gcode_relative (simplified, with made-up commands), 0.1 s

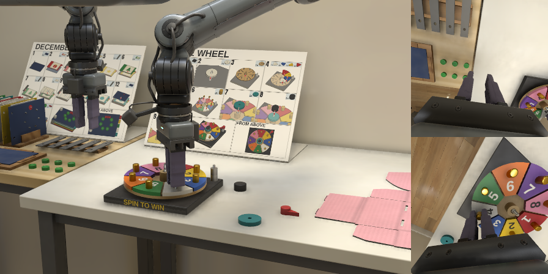R 218 -51 57, 0 0 -100, 72 70 0, 13. L 379 270 112, 0 0 -100, -2 -100 0, 29. Base. Camera -765 -542 421, 89 39 -24, 40 -92 -1

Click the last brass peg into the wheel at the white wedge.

T1 G91 G1 X0.9 Y0.0 Z-3.0 A0.0 B0.0 C0.0 S0.0
